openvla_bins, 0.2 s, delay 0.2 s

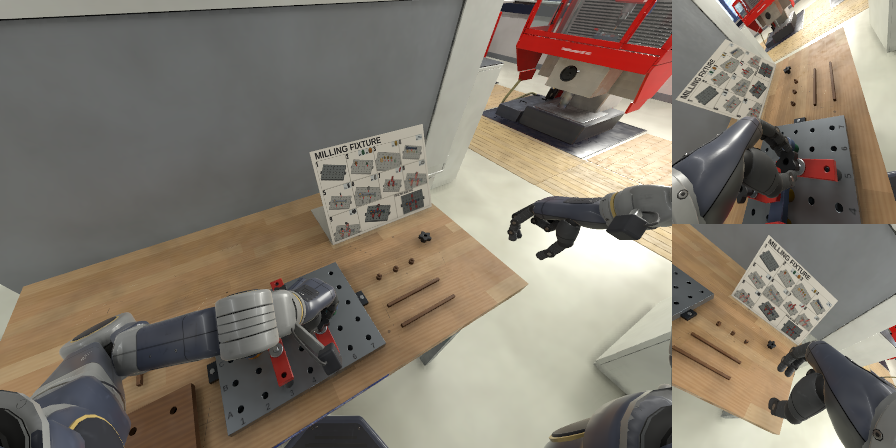R 396 40 502, 0 70 72, -44 -65 63, 41, tips 15 19 124, 24 74 125, 7 75 126, -10 40 66, -21 39 60. L -32 196 506, 1 69 73, -54 62 -58, 25, tips 14 -25 124, 24 -64 125, 6 -67 125, -10 -43 56, -22 -42 51. Base. Head 0 46. Camera 1481, 0 -70 -72

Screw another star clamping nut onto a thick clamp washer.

128 128 128 128 128 128 108 128 128 128 128 128 128 128 128 128 128 128 128 128 128 128 128 131 131 128 132 132 28 128 128 128 128 128 128 128 128 128 128 128 128 128 128 128 128 128 128 128 128
